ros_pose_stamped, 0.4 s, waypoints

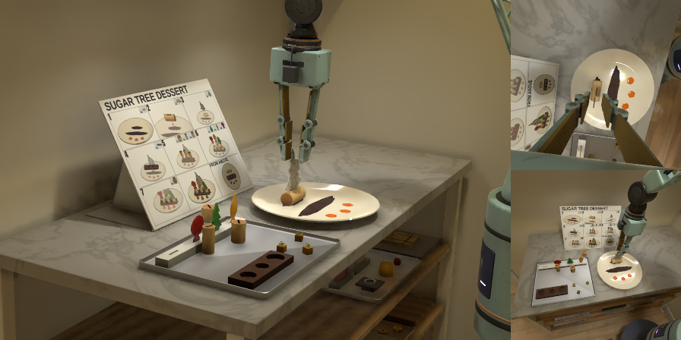R 602 -11 135, 1 1 -100, -91 41 -1, 32. Base. Camera 583 1933 608, 6 -96 -26, -100 -7 4
pose: {position: {x: 0.6023, y: -0.0111, z: 0.1351}, orientation: {x: -0.542, y: 0.840, z: 0.000, w: 0.006}}
gripper: {position: 0.0321}
base: {forward: 0.0000, left: 0.0000, turn_left: 0.000}

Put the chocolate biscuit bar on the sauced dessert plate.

pose: {position: {x: 0.6060, y: 0.0149, z: 0.1914}, orientation: {x: -0.584, y: 0.812, z: 0.001, w: 0.003}}
base: {forward: -0.0001, left: 0.0000, turn_left: 0.000}
